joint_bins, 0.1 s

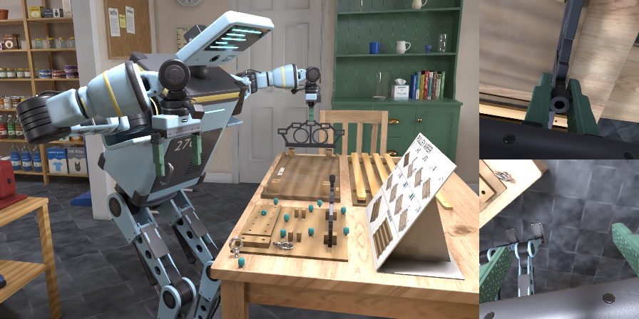R joints 137 76 -85 120 -76 106 -134, 402 -379 1007, 0 0 -100, 0 -100 0, 110. L joints 105 121 -72 84 97 -96 -12, 170 752 960, 0 0 -100, -39 92 0, 17. Torso joints 356. Base. Camera 1092 -1075 1250, -58 78 -23, 81 59 -2

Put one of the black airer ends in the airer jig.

128 128 128 128 128 128 128 255 129 128 125 129 128 131 128 0 128 128 128 128
